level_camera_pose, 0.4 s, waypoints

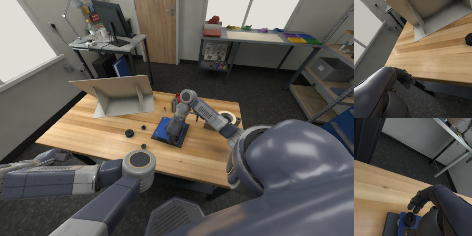R -4 573 339, 0 100 0, -62 0 -79, 32, tips 15 23 124, 24 70 125, 7 71 126, -10 40 66, -21 39 60. L -438 496 165, 0 100 0, 50 0 -87, 73, tips 15 -3 125, 24 -91 126, 6 -91 126, -10 -40 66, -21 -39 60. Base. Head -30 50. Camera 1438, 0 76 65, 100 0 0
R499643335500600500438500421032t500500500i500500500m500500500r500500500l500500500 L391624291500600500550500413073t500500500i500500500m500500500r500500500l500500500 B500500500 E500500

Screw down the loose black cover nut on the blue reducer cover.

R499643335500600500438500422022t500505500i500495500m500493500l500500499 Lt500501500
